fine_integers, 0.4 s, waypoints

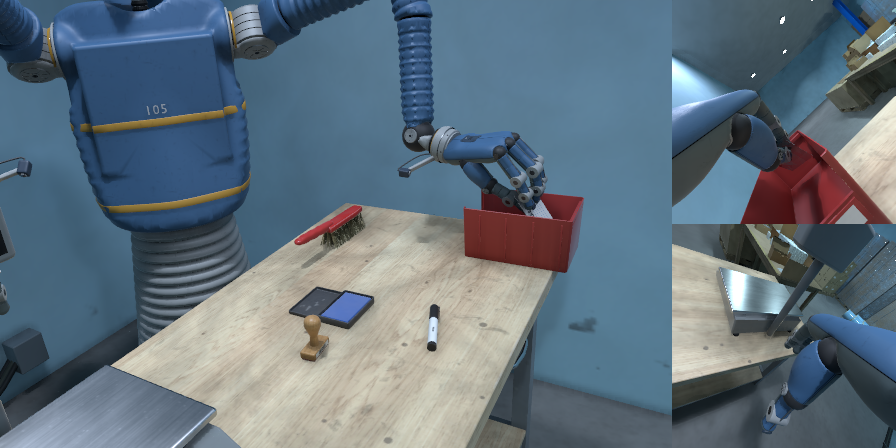R 805 -287 961, 0 0 -100, 100 0 0, 154, tips 26 -17 196, 37 167 198, 7 168 200, -22 169 194. L 657 786 956, 48 48 -73, -69 -30 -66, 0, tips 27 -63 197, 36 -84 199, 7 -84 198, -22 -82 193. Camera 1718 123 1439, -90 19 -39, 24 97 -8
80500,-28721,96057,22191,22200,-60,15360,2631,-1730,19637,3712,16715,19847,696,16794,19956,-2208,16853,19368,65687,78595,95637,-20697,12251,-2385,0,2672,-6311,19720,3609,-8392,19948,732,-8358,19777,-2197,-8178,19307

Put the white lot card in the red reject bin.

80444,-28799,96077,22210,22218,-20,15360,2631,-1722,19640,3712,16702,19851,695,16783,19960,-2208,16840,19372,65497,78498,91127,-20705,12314,-2447,0,2883,-8126,19111,3600,-7051,19461,702,-8026,19641,-2162,-7956,19217
